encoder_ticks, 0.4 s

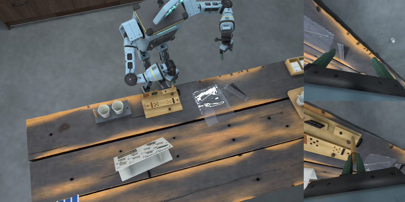R joints 77 31 -70 119 55 -97 57, 425 -87 930, 23 9 -97, -37 93 0, 11. L joints 65 76 -45 122 67 -87 57, 445 404 997, 33 9 -94, -26 96 -1, 110. Torso joints 470. Base. Camera 1168 -717 2741, -35 20 -92, 50 87 0
2925,2398,1250,3407,2678,943,2697,11,2790,2907,1535,3437,2806,1064,2696,110,470,0,0,2048

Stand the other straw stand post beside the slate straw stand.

3025,2459,1257,3463,2784,899,2839,7,2792,2906,1535,3439,2806,1061,2698,110,470,0,0,2048
